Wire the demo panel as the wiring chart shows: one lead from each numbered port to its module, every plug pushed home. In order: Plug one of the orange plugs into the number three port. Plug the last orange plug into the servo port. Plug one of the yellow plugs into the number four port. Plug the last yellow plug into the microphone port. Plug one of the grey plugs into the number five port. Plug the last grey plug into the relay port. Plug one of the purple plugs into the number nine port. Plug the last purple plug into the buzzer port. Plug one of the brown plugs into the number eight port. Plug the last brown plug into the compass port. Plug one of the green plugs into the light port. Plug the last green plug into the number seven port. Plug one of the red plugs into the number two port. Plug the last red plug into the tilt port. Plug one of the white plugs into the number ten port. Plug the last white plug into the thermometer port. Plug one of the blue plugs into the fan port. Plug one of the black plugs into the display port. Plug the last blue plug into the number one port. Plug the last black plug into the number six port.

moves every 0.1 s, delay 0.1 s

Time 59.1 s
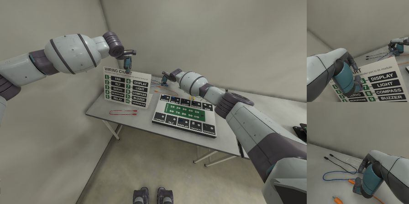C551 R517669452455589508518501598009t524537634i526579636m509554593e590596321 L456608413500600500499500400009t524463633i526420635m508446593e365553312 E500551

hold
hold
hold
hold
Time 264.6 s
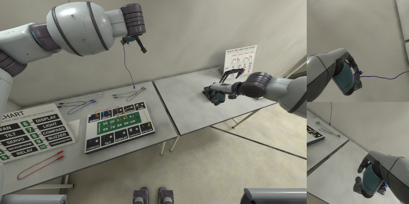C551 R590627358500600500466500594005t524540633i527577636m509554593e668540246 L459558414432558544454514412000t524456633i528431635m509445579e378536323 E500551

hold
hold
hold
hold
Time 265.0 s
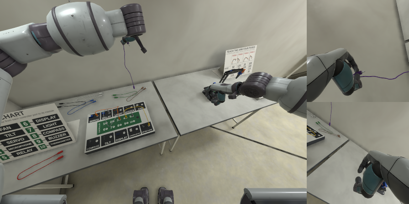C551 R590627358500600500466500594005t524540633i527577636m509554593e668540246 L459558414432558544454514412000t524456633i528431635m509445579e378536323 E500551

hold
hold
hold
hold
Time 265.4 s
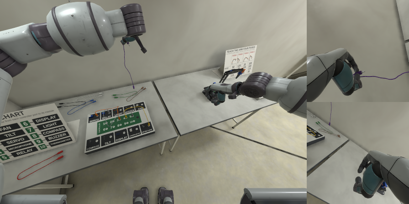C551 R590627358500600500466500594005t524540633i527577636m509554593e668540246 L459558414432558544454514412000t524456633i528431635m509445579e378536323 E500551

hold
hold
hold
hold
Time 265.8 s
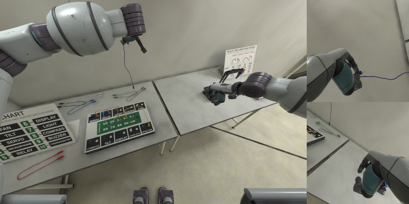C551 R590627358500600500466500594005t524540633i527577636m509554593e668540246 L459558414432558544454514412000t524456633i528431635m509445579e378536323 E500551

hold
hold
R482502497501497500500 L507500497
R464503495502493499500 L515500494
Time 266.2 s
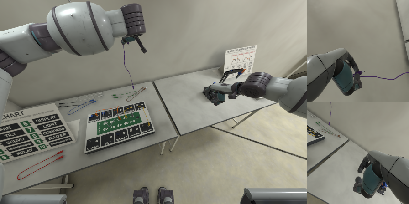C551 R590627358500600500466500594005t524540633i527577636m509554593e668540246 L459558414432558544454514412000t524456633i528431635m509445579e378536323 E500551

R456504494503491499500e494495525 L525501491500502500500
R460504495504491500500 L529503489500503500500
R464503495505492500500 L533510487500505501500
R467503494505492500500 L534519486500507501500e513508507
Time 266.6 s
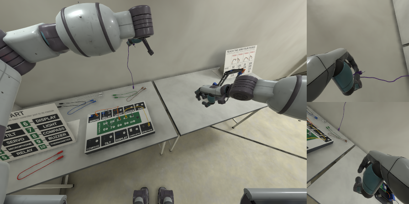C551 R573629356500600505455496589005t524540633i527577636m509554593e666539255 L470559410433558547452514414000t524456633i528431635m509445579e383536326 E500551

R469503494505492501500 L525532490500510501500e502513501
R470502495506492501500 L513541494500512500500e491519495
R471504495506492501500 L501550497499513500500e482524489
R471502496507492501500 L497549497499514500500e477524485
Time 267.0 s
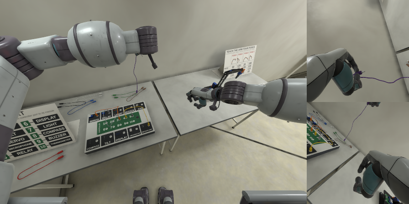C551 R560630354499599513445489583005t524540633i527577636m509554593e664540262 L479573407440558555440513421000t524456633i528431635m509445579e385542328 E500551

R472501496507492501500 L494545494499514500500e473521481
R474503495507493501500 L493546488499515500500e470521477
R475502496508493502500 L489542480500516500500e464518471
R475502496509493502500 L485536474500517500500e460514466
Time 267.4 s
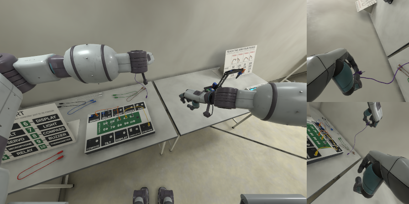C551 R549631352496597522437480575005t524540633i527577636m509554593e662542267 L477591404451558566425512434000t524456633i528431635m509445579e376551321 E500551

R475504495509494502500 L482536469499517500500e458512462
R476503495509494502500 L482533468499518500500e459509459
R476501496509494502500 L482532468499518500500e460507457
R476503496509495502500 L481532468499518499500e463506456
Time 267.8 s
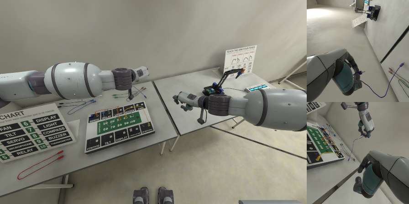C551 R538632351491594533431470566005t524540633i527577636m509554593e661548270 L472605392468558575412511454000t524456633i528431635m509445579e360556307 E500551

R476503496510495503500 L481532467499517499500e465505455
R477502496511495503500 L481531467499517499500e468503455
R477503496511496503500 L481530467499517499500
R477505495510496503500 L481531466499517499500
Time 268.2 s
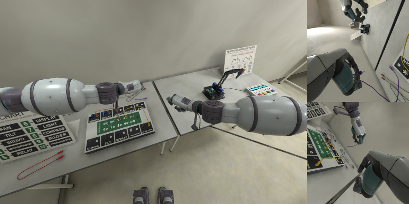C551 R528632350485588545428459556005t524540633i527577636m509554593e658555273 L466618379487558580404511476000t524456633i528431635m509445579e346558290 E500551

R476503496511497504500 L481531467500516499500
R475503496511497504500 L481531467500516499500
R475504495511497505500 L481531467499515499500
R476503496512498505500 L481529468500514499500
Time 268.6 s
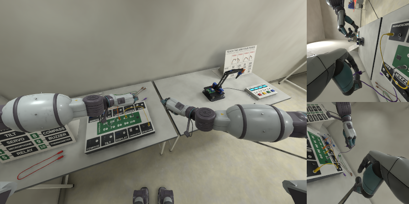C551 R518633349479580557428448546005t524540633i527577636m509554593e655566276 L459630365506558581401512498000t524456633i528431635m509445579e337560273 E500551

R479503496511498504500 L483527471500511499500
R481503496509499503500 L485524475500509499500
R483502497508499504500e490520505 L487520479499507499500
R483503497507499504500e490519505 L490521482499506500500
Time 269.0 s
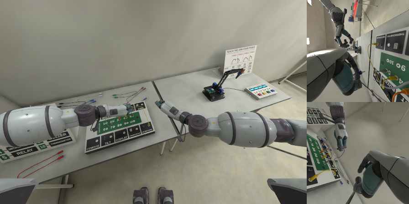C551 R509633347473570566431438537005t524540633i527577636m509554593e651577277 L454640354519558579402514513000t524456633i528431635m509445579e332563259 E500551

R484503498507500503500 L492521485500506500500
R484502497507500503500 L493520487500505500500
R482503496508500504500 L493526488500504500500
R476503495509500505500 L497534493
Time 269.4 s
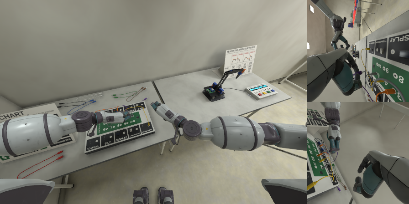C551 R502634346469562572434431530005t524540633i527577636m509554593e647585279 L450648348525558577403514521000t524456633i528431635m509445579e331567251 E500551

R471504494511500506500e477533508 L499540497
R467504495512501506500e472535510 L499535500
R464505495512501507500e467537509 L499524500
R460505493512501507500e462540509 L500512500
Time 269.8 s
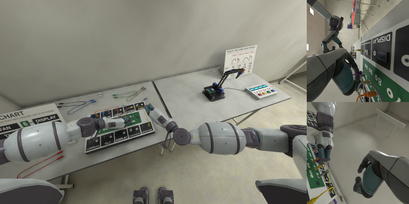C551 R489634344465547581440422520005t524540633i527577636m509554593e638597281 L450663346526558577403514522000t524456633i528431635m509445579e334579247 E500551

R459506491510501506500e461539509 L500505500
R460505492507501504500e462533510
R468503495504501503500e470523508
R482502498
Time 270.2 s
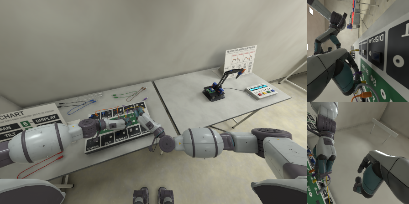C551 R473635342463534586447416510005t524540633i527577636m509554593e623613285 L450665347526558577403514522000t524456633i528431635m509445579e335582247 E500551

R494502499
hold
hold
R500500500
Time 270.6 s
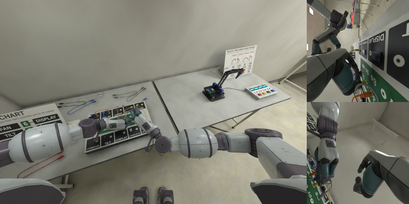C551 R470636341463533587448415510005t524540633i527577636m509554593e618616287 L450665347526558577403514522000t524456633i528431635m509445579e335582247 E500551

hold
hold
R500500500
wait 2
L502500502499500497500
L504500503499500493500
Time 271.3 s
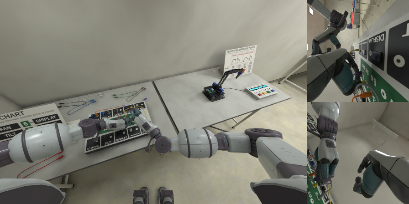C551 R470636341463533587447415510005t524540633i527577636m509554593e619616287 L450665347526558577403514522000t524456633i528431635m509445579e335582247 E500551

L505501504499500492500
L504501504499500493500
L503500504499500495500
hold
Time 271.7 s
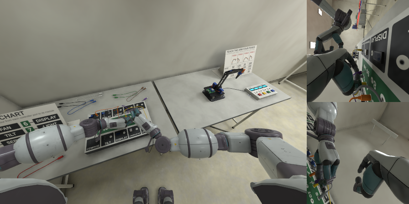C551 R470636341463533587447416510005t524540633i527577636m509554593e619616287 L452665348532557576405525521000t524456633i528431635m509445579e337588244 E500551

hold
hold
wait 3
L500501500501500501500
L500503500501500502500
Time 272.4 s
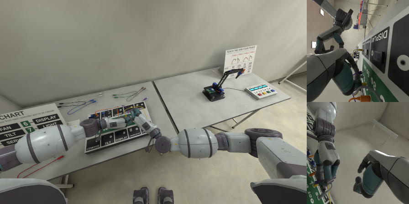C551 R470636341463533587447416510005t524540633i527577636m509554593e619616287 L452665348532557576406525521000t524456633i528431635m509445579e337589244 E500551

L500504500
L500504500
L500504499
L499503498
